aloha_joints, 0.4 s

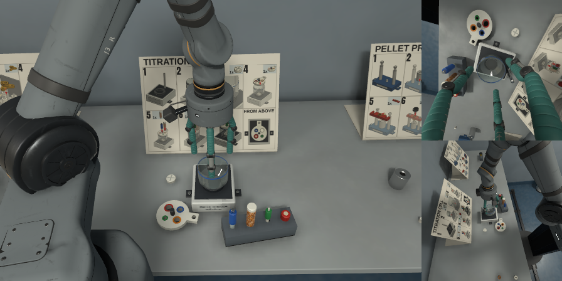R joints -10 51 36 121 -7 26 -17, 457 -181 149, 0 0 -100, 50 86 0, 89. Torso joints 907. Base. Camera -68 -196 702, 73 2 -69, 0 -100 -3
[-0.176, 0.884, 0.629, 2.114, -0.120, 0.462, -0.297, 0.70, 0.907, 0.000, 0.000, 0.000]

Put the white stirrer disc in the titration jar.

[-0.193, 0.885, 0.625, 2.126, -0.118, 0.454, -0.278, 0.39, 0.907, 0.000, 0.000, 0.000]
